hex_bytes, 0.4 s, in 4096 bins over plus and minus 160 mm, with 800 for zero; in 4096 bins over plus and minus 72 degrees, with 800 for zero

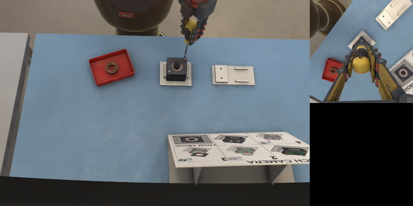R 119 788 530, -1 100 0, 69 0 -72, 30. Base. Camera 1029, 1 94 35, 100 -1 0

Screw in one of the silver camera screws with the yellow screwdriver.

8018177FC803800256FFF800800800
